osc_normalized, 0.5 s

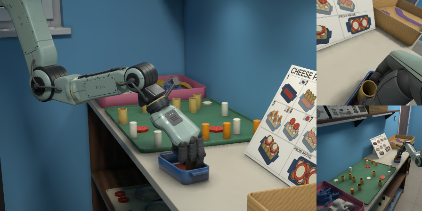R 261 -560 42, 31 9 -95, -10 -99 -12, 12, tips 19 35 148, 20 79 149, 8 54 76, -14 52 67. Base. Camera -686 -1455 501, 66 71 -23, 73 -68 -2

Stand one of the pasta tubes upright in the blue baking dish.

[0.000, 0.000, 0.000, 0.000, 0.000, 0.000, 0.73, -0.002, -0.070, 0.012, -0.007, 0.065, 0.012, 0.000, 0.000, 0.000, 0.000, 0.000, 0.000, 0.000, 0.000, 0.000]
